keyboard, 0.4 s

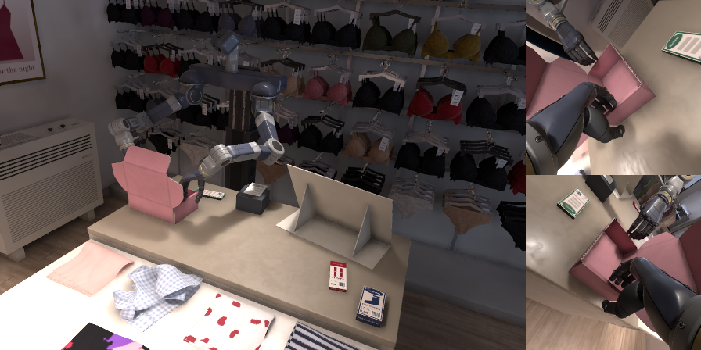R -492 721 1453, -9 98 -19, 90 0 -44, 41, tips 15 18 124, 21 75 125, 4 75 125, -12 75 122, -28 77 109. L -240 727 1330, -12 98 -18, 89 2 -46, 42, tips 15 -18 125, 21 -76 125, 4 -75 125, -13 -75 122, -27 -78 109. Base. Camera 820, 3 41 91, 100 -7 0

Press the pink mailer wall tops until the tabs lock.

R> a1 f8 w1 L> index -1 -1 0
